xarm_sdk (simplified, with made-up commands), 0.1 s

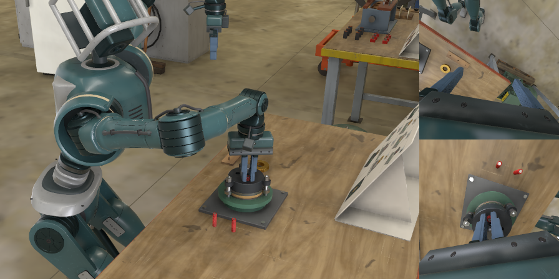R 435 -153 103, 0 0 -100, -99 -13 0, 10. L 325 328 295, 0 0 -100, 0 100 0, 110. Base. Camera 371 -1418 822, -3 90 -44, 100 4 2
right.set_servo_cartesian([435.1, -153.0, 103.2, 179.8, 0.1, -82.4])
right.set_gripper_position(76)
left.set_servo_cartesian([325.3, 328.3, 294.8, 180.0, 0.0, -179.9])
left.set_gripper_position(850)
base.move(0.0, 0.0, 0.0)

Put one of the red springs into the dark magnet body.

right.set_servo_cartesian([435.1, -152.9, 100.6, 179.8, 0.0, -82.4])
right.set_gripper_position(0)
left.set_servo_cartesian([325.5, 328.1, 294.5, 180.0, 0.0, -179.9])
